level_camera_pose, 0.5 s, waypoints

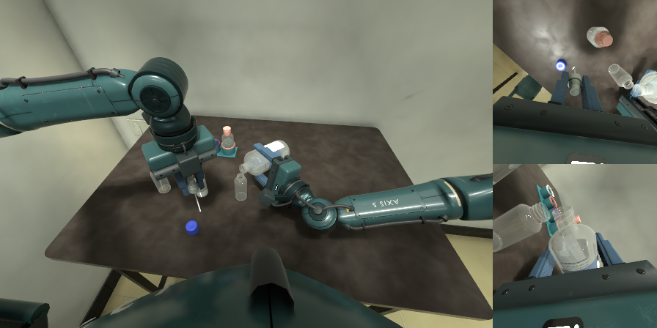R 26 349 366, -57 4 82, 15 -98 15, 64. L -113 318 253, 0 100 0, 84 0 54, 22. Base. Head 5 45. Camera 441, 0 71 71, 100 0 0
R507587342443504582515402515064 L472579313500600500584500554022 B500500500 E500500

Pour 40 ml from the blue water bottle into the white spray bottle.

R507587342443504582514402514054 L472579313500600500584500554000
